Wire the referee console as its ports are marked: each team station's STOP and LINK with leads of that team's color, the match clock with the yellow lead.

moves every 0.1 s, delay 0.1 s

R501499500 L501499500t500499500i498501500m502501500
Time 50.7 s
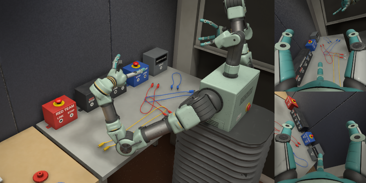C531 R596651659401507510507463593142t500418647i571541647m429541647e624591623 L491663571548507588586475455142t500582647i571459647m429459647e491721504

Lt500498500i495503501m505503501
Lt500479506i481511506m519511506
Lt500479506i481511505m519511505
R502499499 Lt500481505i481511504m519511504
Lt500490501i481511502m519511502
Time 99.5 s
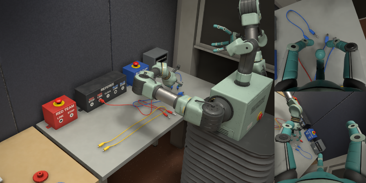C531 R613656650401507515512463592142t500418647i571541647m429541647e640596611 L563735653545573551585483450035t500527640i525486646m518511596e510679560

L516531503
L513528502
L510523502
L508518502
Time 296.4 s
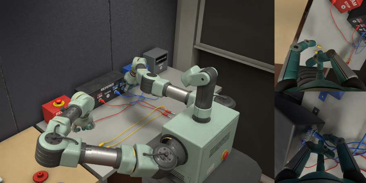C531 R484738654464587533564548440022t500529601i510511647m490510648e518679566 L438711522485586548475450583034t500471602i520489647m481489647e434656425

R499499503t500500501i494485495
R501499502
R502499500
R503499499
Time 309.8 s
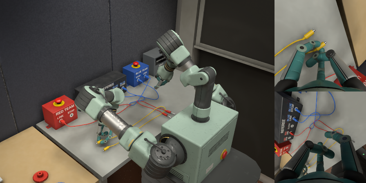C531 R530709618463587534563550441033t500528602i520511646m480511647e537616543 L457740535468589469436455438018t500472601i512499646m488498646e456653495

L527446526500531501500
L531450531500535501500
L531461532500537501500
L530473531499538501500
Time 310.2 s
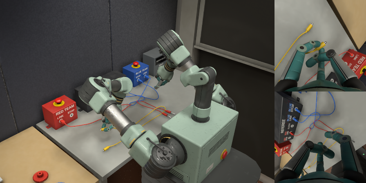C531 R531709618463587534563550441033t500528602i520511646m480511647e537616543 L464725544459589481420455460018t500472601i512499646m488498646e461645496

L529484530499538501500
L529492530500538501500
L530497530500538500500
L530500530500538500500
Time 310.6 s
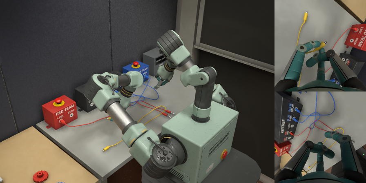C531 R531709618463587534563550441033t500528602i520511646m480511647e537616543 L473720554454589498411454495018t500472601i512499646m488498646e463647499

L530504531500538500500
L530509532501539501500e495538513
L531515533501539501500e495545514
L530519532501538501500
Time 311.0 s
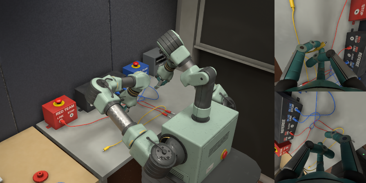C531 R531709618463587534563550441033t500528602i520511646m480511647e537616543 L482721565456589516417454531018t500472601i512499646m488498646e463656503

L526520527501533500500
L521517521501526500500
L513511513501517500500
hold
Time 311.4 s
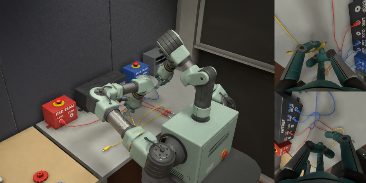C531 R531710618463587534563550441033t500528602i520511646m480511647e537616543 L490727574464588530432453557018t500472601i512499646m488498646e462668506

L503501502
hold
hold
hold
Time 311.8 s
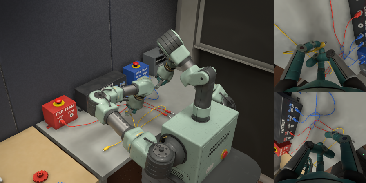C531 R531709618463587534563550441033t500528602i520511646m480511647e537616543 L491728575466588532435453560018t500472601i512499646m488498646e462669506

Re503499503
Re512493506
Re521487509
Re526484511
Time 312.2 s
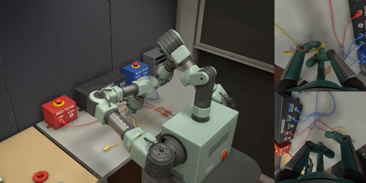C531 R531710618463587534563550441033t500528602i520511646m480511647e540614544 L491729575466588532435453560018t500472601i512499646m488498646e462669506

hold
hold
hold
hold
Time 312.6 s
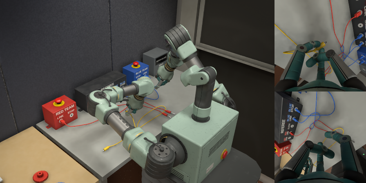C531 R531709618463587534563550441033t500528602i520511646m480511647e545611546 L491728575466588532435453560018t500472601i512499646m488498646e462669506

hold
hold
B500499500
B501495500
B502487500
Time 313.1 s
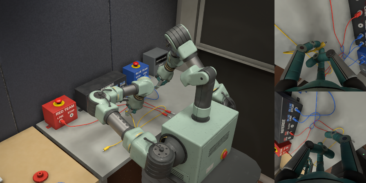C531 R531709618463587534563550441033t500528602i520511646m480511647e546611546 L491728575466588532435453560018t500472601i512499646m488498646e462669507

B503478500
B505469500
B506461500
B507454501
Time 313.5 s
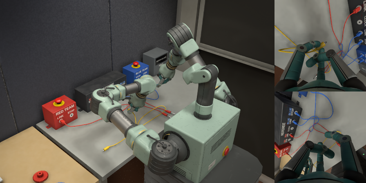C531 R536709626463586534563550441033t500528602i520511646m480511647e552611556 L496728583466588532435453560018t500472601i512499646m488498646e469669517

B508448501
B509443500
B509438500
B510434501
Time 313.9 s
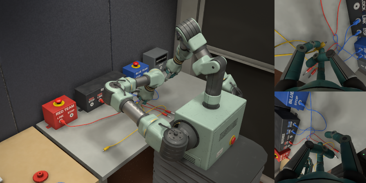C531 R548709644463587534563550441033t500528602i520511646m480511647e565611575 L509728601466588532435453560018t500472601i512499646m488498646e482669535

B511431501
B511429500
B510428500
B510429501
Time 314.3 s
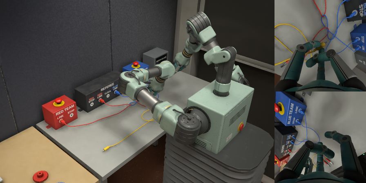C531 R564709668463587534563550441033t500528602i520511646m480511647e581611599 L525729625466588532435453560018t500472601i512499646m488498646e498669559

B511431501
B510434500
B509438500
B509443500
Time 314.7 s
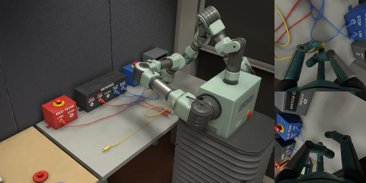C531 R580710692463587534563550441033t500528602i520511646m480511647e597611621 L541729648465588532435453560018t500472601i512499646m488498646e514669582

B508448501
B507454500
B506462500
B505470500
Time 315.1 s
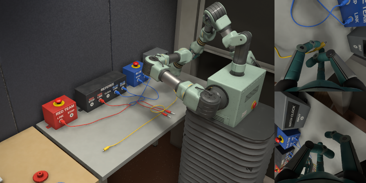C531 R592710709463587534564550441033t500528602i520511646m480511647e607611637 L552729666465588532435453560018t500472601i512499646m488498646e524669598

B503478501
B502487500
hold
hold
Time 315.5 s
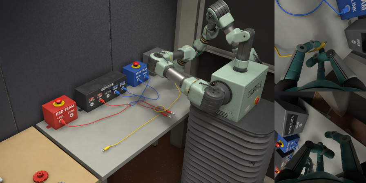C531 R596710716463587534564550441033t500528602i520511646m480511647e611611642 L557728672465588532435453560018t500472601i512499646m488498646e528669603

hold
hold
hold
hold
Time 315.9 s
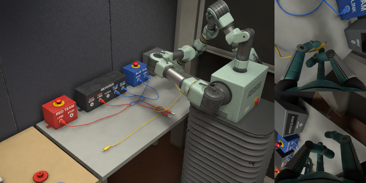C531 R596709715463587534564550441033t500528602i520511646m480511647e611611643 L556728672465588532435453559018t500472601i512499646m488498646e528669603

hold
hold
hold
hold
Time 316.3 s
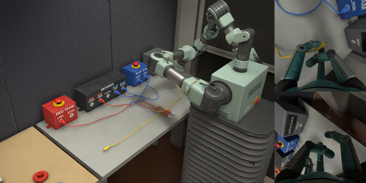C531 R596709715463587534564550441033t500528602i520511646m480511647e611611643 L557728672465588532435453560018t500472601i512499646m488498646e528669603

hold
hold
hold
hold
hold
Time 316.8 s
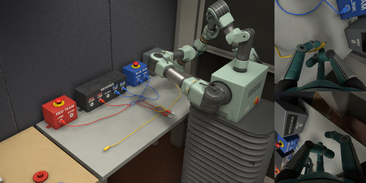C531 R596709715463587534564550441033t500528602i520511646m480511647e611611643 L557728672465588532435453560018t500472601i512499646m488498646e528669603

hold
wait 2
L500500498
L500504498
L500511497
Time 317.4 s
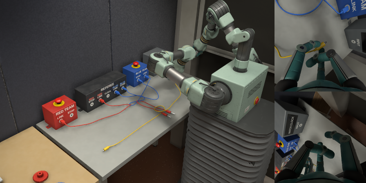C531 R596709715463587534564550441033t500528602i520511646m480511647e611611643 L557729672465588532435453560018t500472601i512499646m488498646e528669603

L500520497
L500528496500501500500
L499532496
L499532496
